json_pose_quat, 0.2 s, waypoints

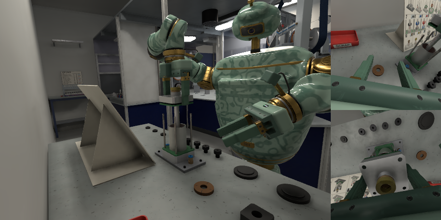R 501 -83 1054, 1 0 -100, 13 99 0, 82. L 533 111 985, 60 -67 -44, -74 -67 0, 57. Base. Camera 893 317 1125, -64 -74 -18, -75 66 -5
{"right": {"position": [0.501, -0.083, 1.054], "rotation": [0.004, 0.064, 0.998, 0.001], "gripper": 0.082}, "left": {"position": [0.533, 0.111, 0.985], "rotation": [0.216, 0.774, -0.345, 0.485], "gripper": 0.057}, "base": [0.000, 0.000, 0.000]}

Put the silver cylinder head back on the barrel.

{"right": {"position": [0.500, -0.083, 1.043], "rotation": [0.003, 0.064, 0.998, 0.001], "gripper": 0.072}, "left": {"position": [0.532, 0.111, 0.985]}}
